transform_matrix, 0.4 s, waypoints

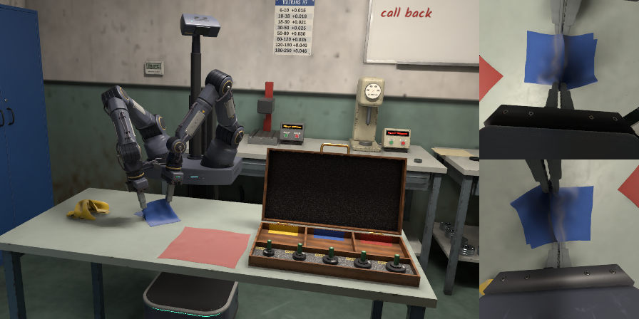R 524 -42 63, -15 14 -98, 71 71 0, 2. L 442 34 72, 11 -11 -99, -70 -71 0, 5. Base. Camera 1917 612 636, -95 -18 -24, -20 98 3
right matrix: -0.694 0.705 -0.148 0.524 0.691 0.709 0.142 -0.042 0.205 -0.004 -0.979 0.063; gripper: 0.002
left matrix: 0.703 -0.702 0.111 0.442 -0.693 -0.712 -0.113 0.034 0.159 0.003 -0.987 0.072; gripper: 0.005
base: 0.000 0.000 0.000

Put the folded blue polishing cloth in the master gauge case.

right matrix: -0.686 0.704 -0.182 0.522 0.679 0.710 0.185 -0.039 0.260 0.003 -0.966 0.056; gripper: 0.030
left matrix: 0.703 -0.702 0.111 0.442 -0.693 -0.712 -0.113 0.033 0.159 0.002 -0.987 0.071; gripper: 0.007
